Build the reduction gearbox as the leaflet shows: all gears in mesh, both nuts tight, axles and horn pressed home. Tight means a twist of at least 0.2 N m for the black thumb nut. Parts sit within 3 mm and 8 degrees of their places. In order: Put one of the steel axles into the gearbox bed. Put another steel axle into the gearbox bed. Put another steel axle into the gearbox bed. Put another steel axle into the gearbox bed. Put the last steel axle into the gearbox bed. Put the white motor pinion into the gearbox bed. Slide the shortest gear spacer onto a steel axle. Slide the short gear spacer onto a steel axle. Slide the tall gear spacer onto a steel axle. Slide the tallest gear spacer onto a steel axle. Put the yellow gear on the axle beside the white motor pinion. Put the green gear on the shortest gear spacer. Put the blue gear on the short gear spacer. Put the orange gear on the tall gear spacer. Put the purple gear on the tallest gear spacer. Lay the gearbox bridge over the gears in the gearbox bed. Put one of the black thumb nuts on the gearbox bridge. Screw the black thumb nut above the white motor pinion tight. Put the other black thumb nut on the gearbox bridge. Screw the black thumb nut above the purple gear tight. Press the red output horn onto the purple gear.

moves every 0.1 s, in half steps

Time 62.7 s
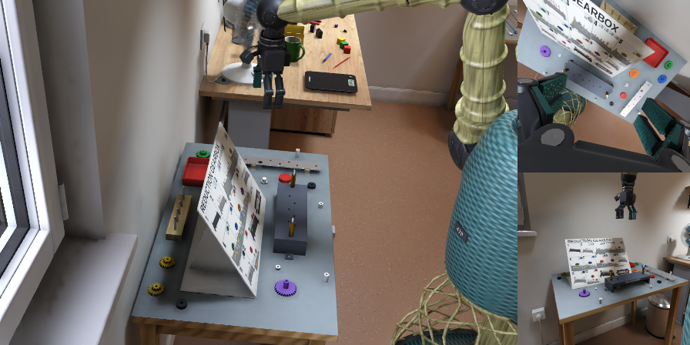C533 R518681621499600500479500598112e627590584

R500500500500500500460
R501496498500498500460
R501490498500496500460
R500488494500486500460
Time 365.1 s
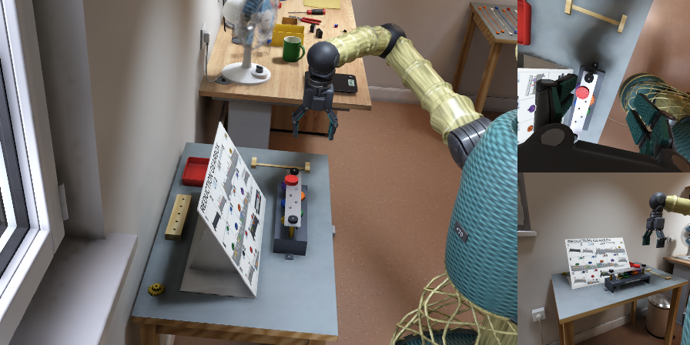C533 R554718642500600500600500494090e620683740

done
